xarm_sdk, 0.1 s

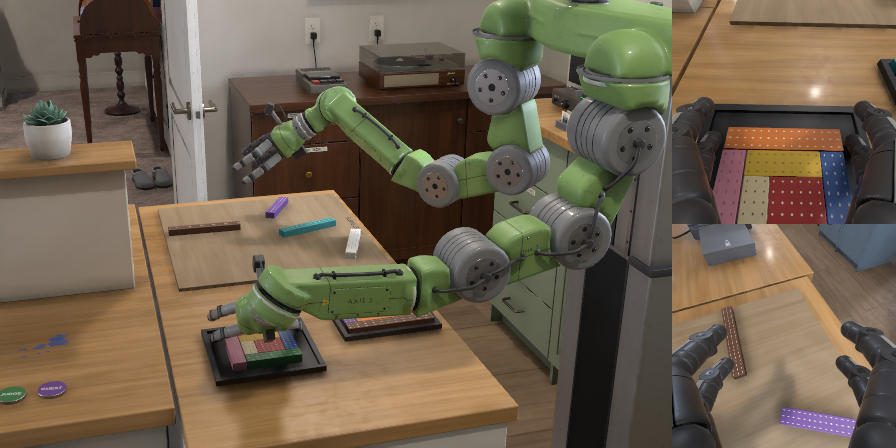R 534 -574 1035, 77 -28 -57, -34 -94 0, 104, tips 18 -60 147, 18 60 147, -18 60 146, -18 -60 147. L 626 13 934, 1 -82 -58, -100 -1 -1, 126, tips 18 72 146, 18 -72 146, -18 -71 147, -18 72 147. Base. Camera 855 1367 1641, -25 -90 -36, -96 27 0
right.set_servo_cartesian([533.8, -574.0, 1035.3, -179.9, -55.1, -20.0])
right.set_gripper_position(700)
right.move_thumb(18.4, -59.8, 146.9)
right.move_index(18.4, 60.0, 146.7)
right.move_middle(-18.4, 60.3, 146.5)
right.move_ring(-18.4, -59.8, 146.9)
left.set_servo_cartesian([626.3, 12.6, 934.4, -179.3, -54.9, -90.3])
left.set_gripper_position(850)
left.move_thumb(18.4, 71.8, 146.4)
left.move_index(18.4, -71.7, 146.4)
left.move_middle(-18.4, -71.4, 146.8)
left.move_ring(-18.4, 71.6, 146.6)
base.move(0.0, 0.0, 0.0)

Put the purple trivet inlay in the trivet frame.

right.set_servo_cartesian([533.0, -574.5, 1034.7, -179.9, -55.1, -20.0])
right.set_gripper_position(712)
right.move_thumb(18.4, -59.9, 146.9)
right.move_index(18.4, 61.0, 146.8)
right.move_middle(-18.4, 60.4, 147.0)
right.move_ring(-18.4, -60.5, 146.9)
left.set_servo_cartesian([626.8, 12.5, 939.1, -179.3, -54.9, -90.3])
left.move_thumb(18.4, 71.3, 146.8)
left.move_index(18.4, -70.9, 146.4)
left.move_middle(-18.4, -70.7, 146.9)
left.move_ring(-18.4, 72.2, 146.2)
base.move(-0.1, -0.2, 0.0)
